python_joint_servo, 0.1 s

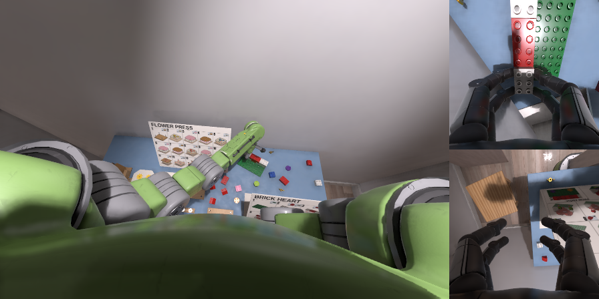R joints 87 -23 79 55 123 143 -49, 102 -589 1031, -1 0 -100, 6 100 0, 57, tips 18 -36 147, 18 37 146, -18 36 146, -18 -37 146. L joints -37 17 23 41 29 -97 40, 468 -91 830, 0 0 -100, -90 44 0, 25, tips 18 20 146, 18 -21 146, -18 -21 146, -18 21 146. Torso joints 845. Base. Camera 92 4 1669, 41 5 -91, 11 -99 0
right.servo_j([1.513, -0.409, 1.374, 0.962, 2.154, 2.495, -0.861])
right.gripper.move(0.057)
right.move_thumb(0.018, -0.036, 0.147)
right.move_index(0.018, 0.037, 0.146)
right.move_middle(-0.018, 0.036, 0.146)
right.move_ring(-0.018, -0.037, 0.146)
left.servo_j([-0.639, 0.302, 0.393, 0.719, 0.513, -1.696, 0.699])
left.gripper.move(0.025)
left.move_thumb(0.018, 0.020, 0.146)
left.move_index(0.018, -0.021, 0.146)
left.move_middle(-0.018, -0.021, 0.146)
left.move_ring(-0.018, 0.021, 0.146)
torso.move(0.845)
base.move(0.000, 0.000, 0.000)

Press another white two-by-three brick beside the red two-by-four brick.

right.move_middle(-0.018, 0.037, 0.146)
right.move_ring(-0.018, -0.038, 0.146)
left.servo_j([-0.640, 0.305, 0.389, 0.717, 0.511, -1.689, 0.696])
left.gripper.move(0.011)
left.move_thumb(0.018, -0.005, 0.134)
left.move_index(0.018, 0.013, 0.128)
left.move_middle(-0.018, 0.013, 0.129)
left.move_ring(-0.018, -0.013, 0.129)
